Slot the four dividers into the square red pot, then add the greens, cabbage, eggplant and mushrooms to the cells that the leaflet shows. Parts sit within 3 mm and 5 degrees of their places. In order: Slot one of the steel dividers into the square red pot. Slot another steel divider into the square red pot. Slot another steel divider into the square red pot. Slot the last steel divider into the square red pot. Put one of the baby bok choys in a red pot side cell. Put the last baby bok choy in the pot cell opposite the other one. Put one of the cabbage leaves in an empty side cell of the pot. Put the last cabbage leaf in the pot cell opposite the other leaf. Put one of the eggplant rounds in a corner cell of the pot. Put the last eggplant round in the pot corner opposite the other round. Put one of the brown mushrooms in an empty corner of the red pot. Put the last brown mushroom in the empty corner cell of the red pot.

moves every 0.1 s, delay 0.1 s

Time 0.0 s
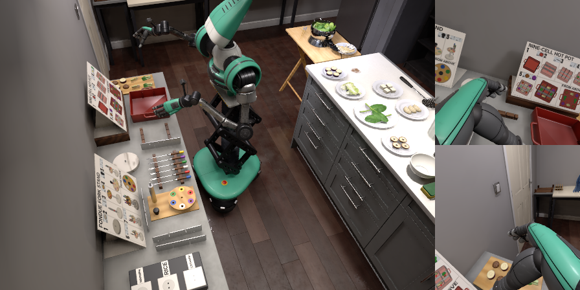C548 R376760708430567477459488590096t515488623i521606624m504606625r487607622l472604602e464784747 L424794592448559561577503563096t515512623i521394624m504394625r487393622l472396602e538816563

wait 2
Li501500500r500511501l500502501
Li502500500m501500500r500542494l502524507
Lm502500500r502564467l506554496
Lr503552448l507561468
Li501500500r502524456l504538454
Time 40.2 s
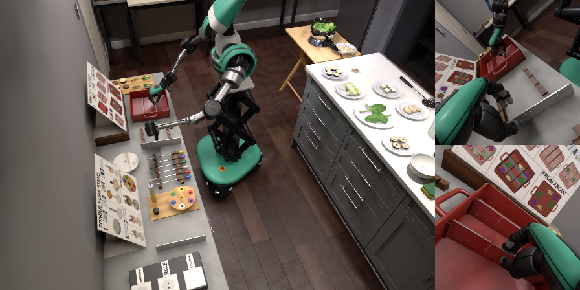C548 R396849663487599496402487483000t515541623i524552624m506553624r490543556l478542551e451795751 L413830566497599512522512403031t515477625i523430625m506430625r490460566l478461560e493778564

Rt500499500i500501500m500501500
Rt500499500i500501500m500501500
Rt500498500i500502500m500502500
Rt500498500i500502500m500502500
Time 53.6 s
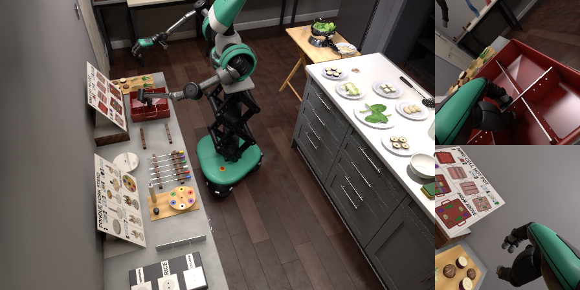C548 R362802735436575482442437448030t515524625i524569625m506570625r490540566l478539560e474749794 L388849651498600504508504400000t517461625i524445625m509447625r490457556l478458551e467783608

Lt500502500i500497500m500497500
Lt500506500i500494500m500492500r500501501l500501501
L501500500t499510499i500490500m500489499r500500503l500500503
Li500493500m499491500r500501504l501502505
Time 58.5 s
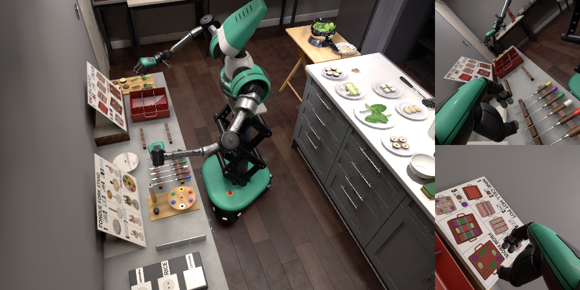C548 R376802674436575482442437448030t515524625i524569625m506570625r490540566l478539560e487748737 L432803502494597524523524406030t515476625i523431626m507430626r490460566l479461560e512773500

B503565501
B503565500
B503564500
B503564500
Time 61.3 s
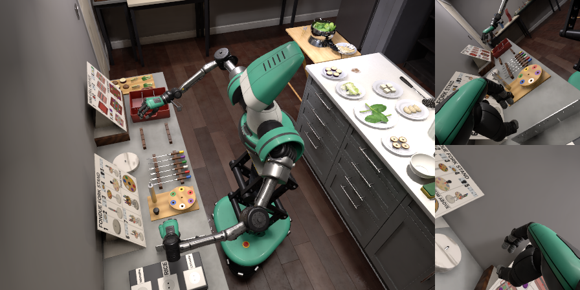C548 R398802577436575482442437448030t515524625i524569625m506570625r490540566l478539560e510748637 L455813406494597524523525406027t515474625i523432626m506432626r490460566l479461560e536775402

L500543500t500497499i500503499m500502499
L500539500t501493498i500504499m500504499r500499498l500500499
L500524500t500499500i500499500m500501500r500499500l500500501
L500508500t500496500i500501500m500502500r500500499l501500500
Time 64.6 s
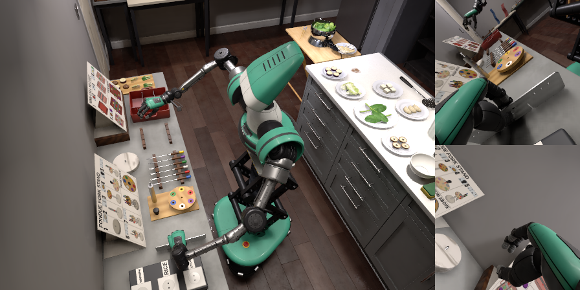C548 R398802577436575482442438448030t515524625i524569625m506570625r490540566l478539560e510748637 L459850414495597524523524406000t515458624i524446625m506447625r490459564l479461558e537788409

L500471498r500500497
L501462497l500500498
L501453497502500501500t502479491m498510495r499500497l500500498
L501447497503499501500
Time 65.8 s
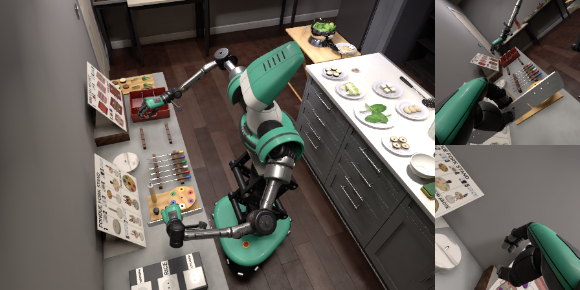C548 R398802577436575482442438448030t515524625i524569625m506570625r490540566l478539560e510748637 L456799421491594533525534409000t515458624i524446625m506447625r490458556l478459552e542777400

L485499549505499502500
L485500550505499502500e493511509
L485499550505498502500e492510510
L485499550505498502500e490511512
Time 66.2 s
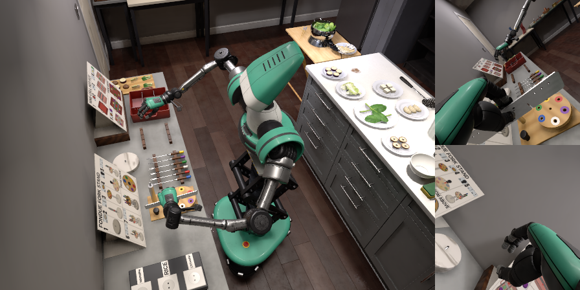C548 R398802577436575482442438448030t515524625i524569625m506570625r490540566l478539560e510749637 L450799442488591539526541412000t515458624i524446625m506447625r490458556l478458551e540782403

L486500551505498502500e488512514
L486501552505498502500e487512516
L485500551505499502500e485511517
L485500550505499502500
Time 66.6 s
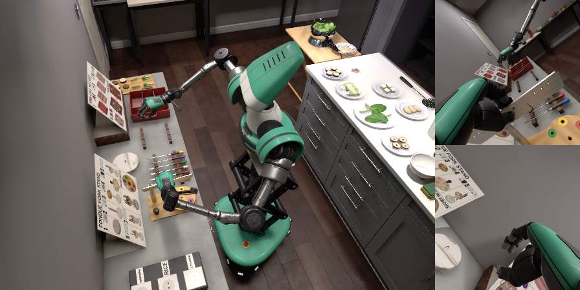C548 R398802577436575482442438448030t515524625i524569625m506570625r490540566l478539560e510748637 L444799465486588545527547416000t515458624i524446625m506447625r490458556l478458551e535787409

L486500550505498502500
L490498539
L495499519
hold
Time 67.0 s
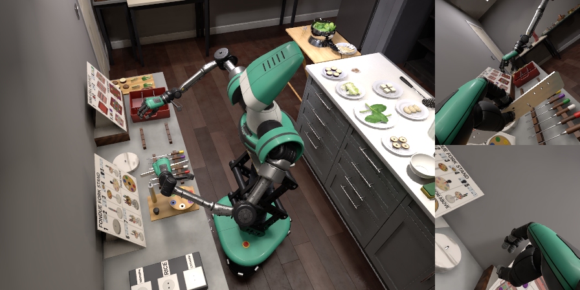C548 R398802577436575482442438448030t515524625i524569625m506570625r490540566l478539560e510749637 L438799484484585549527552419000t515458624i524446625m506447625r490458556l478458551e528791417

hold
L501499499501500500500
hold
L500499500
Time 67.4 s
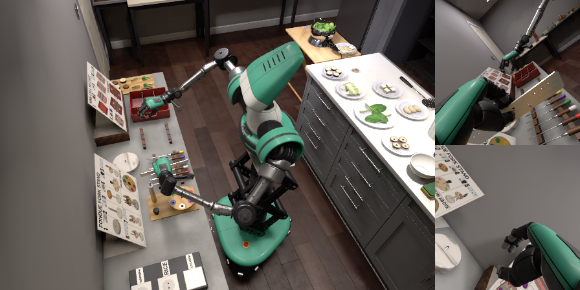C548 R398802577436575482442438448030t515524625i524569625m506570625r490540566l478539560e510749637 L438799484484585550528553420000t515458624i524446625m506447625r490458556l478458551e528791418

hold
B500497500
B500493501
B499490501
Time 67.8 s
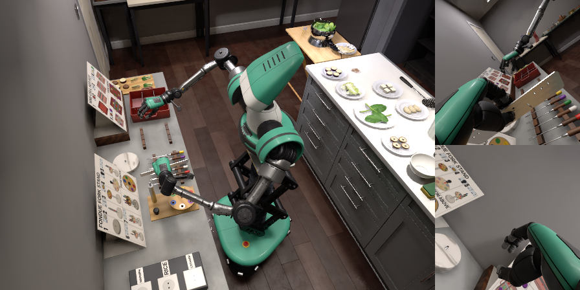C548 R398802577436575482442438448030t515524625i524569625m506570625r490540566l478539560e510749637 L438799484483585550528553420000t515458624i524446625m506447625r490458556l478458551e527791418

B499486501
B499483502
B499480503
B499476503
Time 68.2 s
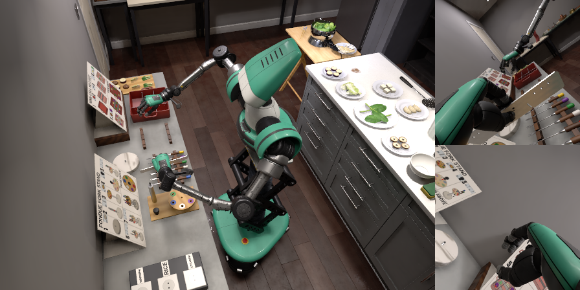C548 R396802583436575481442437447030t515524625i524569625m506570625r490540566l478539560e508749643 L437799490483585550528553420000t515458624i524446625m506447625r490458556l478458551e527791424

B499473503
B499470503
B499467503
B498464504
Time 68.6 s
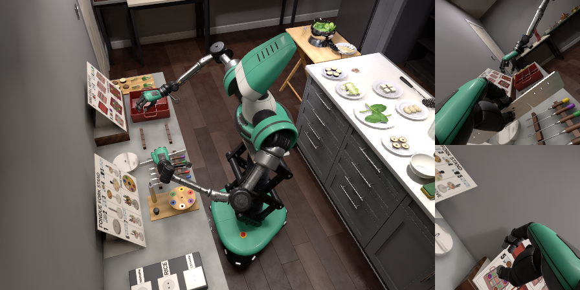C548 R393802594436575481443438447030t515524625i524569625m506570625r490540566l478539560e504749654 L434799501483585550529553420000t515458624i524446625m506447625r490458556l478458551e525791435

B498461504
B498459504
B498457505
B498454505
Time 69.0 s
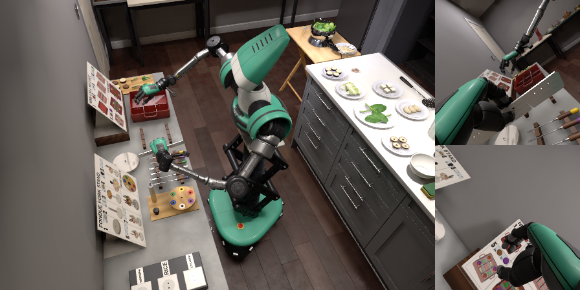C548 R388802608437575480443438446030t515524625i524569625m506570625r490540566l478539560e499749669 L430799516482585550530553420000t515458624i524446625m506447625r490458556l478458551e522791451

B498451505
B498450505
B498448506
B498447506
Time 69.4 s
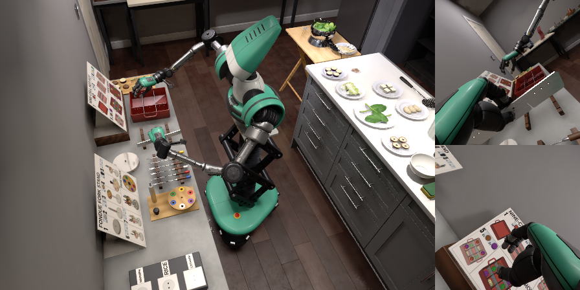C548 R381802627437575479444438445030t515524625i524569625m506570625r490540566l478539560e491749689 L425799535481585549531553421000t515458624i524446625m506447625r490458556l478458551e518791471

B498445506
B498444506
B497443506
B497443506
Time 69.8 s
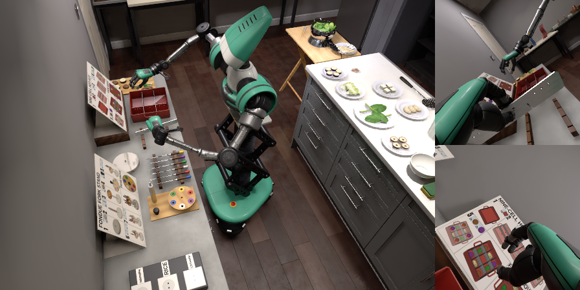C548 R373802647437575478445438444030t515524625i524569625m506570625r490540566l478539560e482749711 L419799556480585549533553421000t515458624i524446625m506447625r490458556l478458551e513791493

B498442506
B498441506
B497441506
B497441506
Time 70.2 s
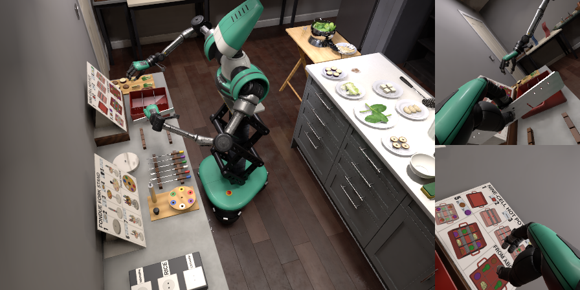C548 R365802668438575477446438443030t515524625i524569625m506570625r490540566l478539560e473749734 L412799578480585549534553422000t515458624i524446625m506447625r490458556l478458551e507791517

B498442506
B498442506
B497443506
B497444506
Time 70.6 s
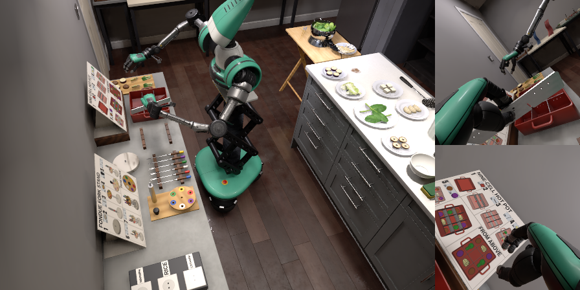C548 R356802689438575476447438442030t515524625i524569625m506570625r490540566l478539560e463749757 L405799601479585548535553423000t515458624i524446625m506447625r490458556l478458551e501791541

B498445506
B498446506
B498448506
B498450505
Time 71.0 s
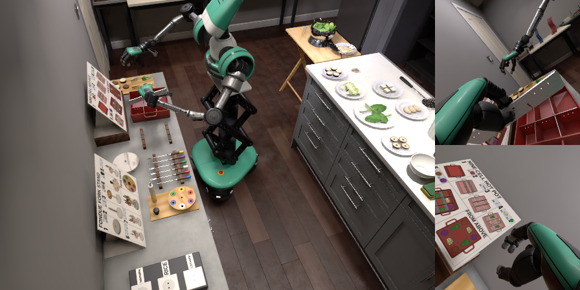C548 R347802709439575474448437441030t515524625i524569625m506570625r490540566l478539560e453749779 L398799621478585548537553423000t515458624i524446625m506447625r490458556l478458551e495791563

B498451505
B498453505
B498456505
B498459504
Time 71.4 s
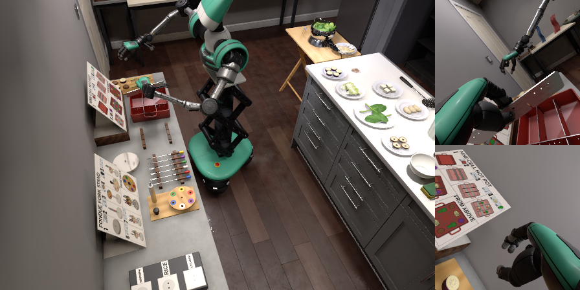C548 R339802726439575473449437441030t515524625i524569625m506570625r490540566l478539560e443749798 L391799639477585547538553424000t515458624i524446625m506447625r490458556l478458551e489791583

B498461504
B499463504
B499466504
B498469503
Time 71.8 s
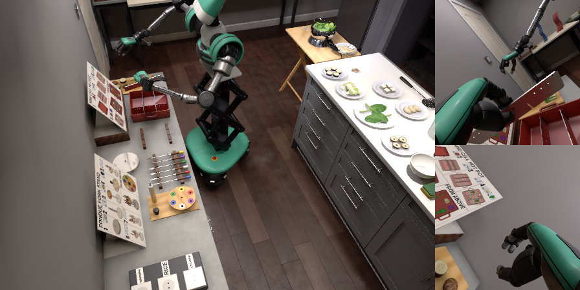C548 R333802740439575473450437440030t515524625i524569625m506570625r490540566l478539560e436749813 L386799653476585547539553424000t515458624i524446625m506447625r490458556l478458551e484791599

B498472503
B499476503
Lt501480491m499509495r500499500 B499479502
B499482502
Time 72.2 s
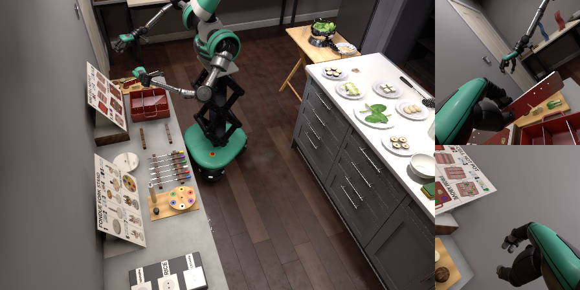C548 R328802749440575472451437440030t515524625i524569625m506570625r490540566l478539560e430749824 L382799663476585547540553425000t515458624i524446625m506447625r490458556l478458551e481791611

B500486502
B500489501
B500492500
hold
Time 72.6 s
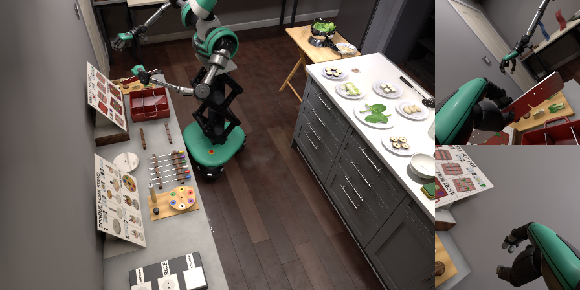C548 R326802754440575472451438439030t515524625i524569625m506570625r490540566l478539560e427749830 L380799668476585547540553425000t515458624i524447625m506447625r490457556l478458551e479791617

hold
hold
hold
hold
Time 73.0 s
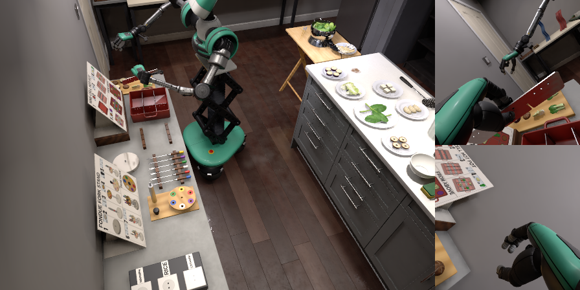C548 R326802754440575472451438439030t515524625i524569625m506570625r490540566l478539560e427749831 L380799668476585547540553425000t515459624i524447625m506447625r490457556l478458551e478791617

hold
L503517503493500496500
L506536505486501493500
L506543505483501492500
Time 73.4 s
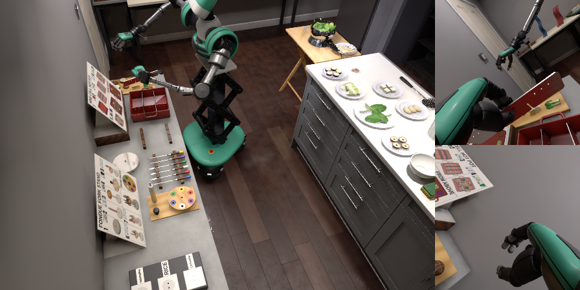C548 R326802754440575472451437439030t515524625i524569625m506570625r490540566l478539560e427749831 L381804669479589541542546421000t515458624i524447625m506447625r490457556l478458551e478791617

L506542505482501492500
L506541506482501492500
L506538505484501492500
L503523503490500495500
